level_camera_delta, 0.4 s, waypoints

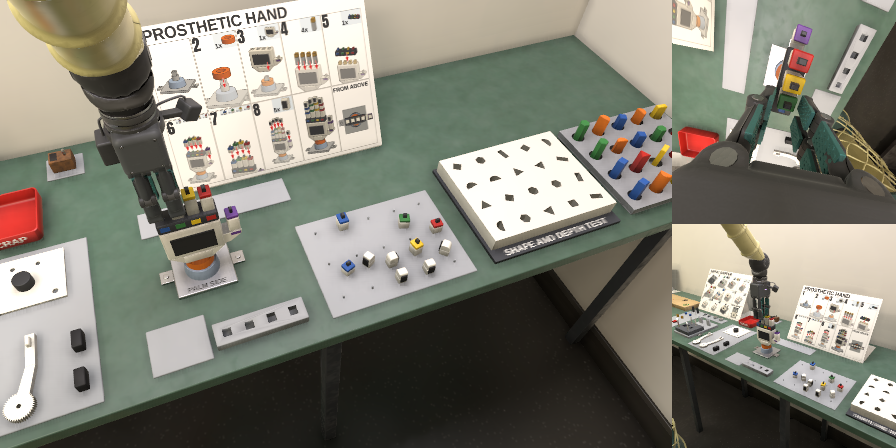R -236 563 488, 1 100 0, 36 -1 -93, 31. Base. Camera 751, 2 78 62, 100 -2 0

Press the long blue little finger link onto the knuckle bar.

R538456513499501500500 B500500500
